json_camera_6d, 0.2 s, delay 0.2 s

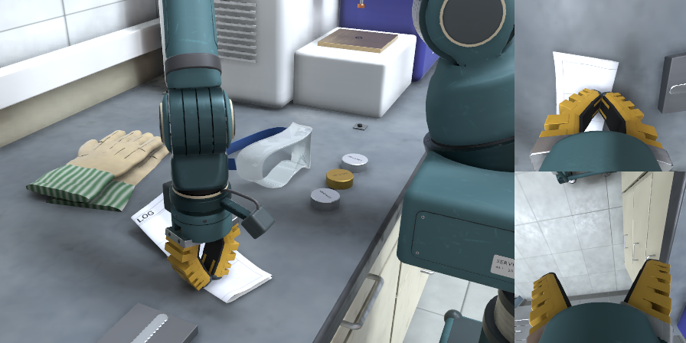R 596 -220 1080, 0 89 45, -89 -20 41, 87. L -64 122 685, 0 89 45, -74 30 -60, 0. Camera 1229, -1 -89 -45
{"right": {"position": [0.596, -0.220, 1.080], "rotation": [-0.458, 0.405, -0.792, -0.889, -0.204, 0.410], "gripper": 0.087}, "left": {"position": [-0.064, 0.122, 0.685], "rotation": [0.676, 0.332, -0.658, -0.737, 0.305, -0.603], "gripper": 0.000}}

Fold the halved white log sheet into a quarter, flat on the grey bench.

{"right": {"position": [0.596, -0.220, 1.080], "rotation": [-0.458, 0.405, -0.792, -0.889, -0.204, 0.410], "gripper": 0.087}, "left": {"position": [-0.071, 0.105, 0.670], "rotation": [0.675, 0.331, -0.659, -0.738, 0.310, -0.600], "gripper": 0.000}}
